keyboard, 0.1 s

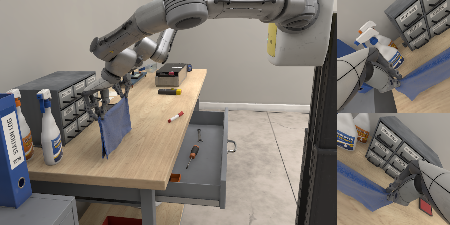R -212 359 1338, 0 100 0, -99 0 17, 0, tips 16 36 135, 26 50 134, 6 52 135, -11 46 61. L -258 360 1066, 0 100 0, 99 0 -16, 0, tips 17 -39 135, 28 -51 135, 6 -54 136, -11 -46 60. Camera 688, -1 32 95, 100 3 0

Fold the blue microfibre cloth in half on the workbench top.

R> d10 f9 s2 L> d10 f9 s2
